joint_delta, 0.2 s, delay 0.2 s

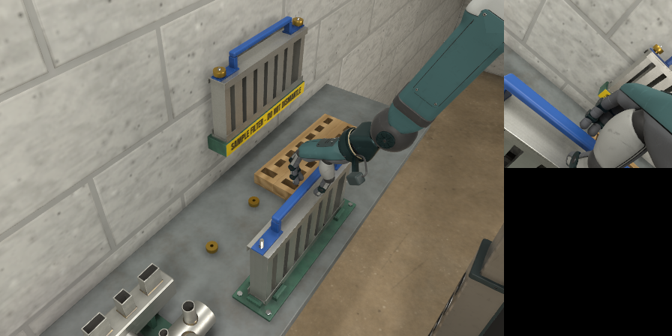R joints 91 26 132 -21 3, 69 -484 218, 3 -11 -99, -5 -99 11, 34, tips 15 23 124, 21 71 125, 4 71 125. Torso joints 803. Base. Camera 662 -213 844, -61 -42 -67, -58 82 0

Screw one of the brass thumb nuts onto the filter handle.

R500450503548500501t500500500i500500500m500499500
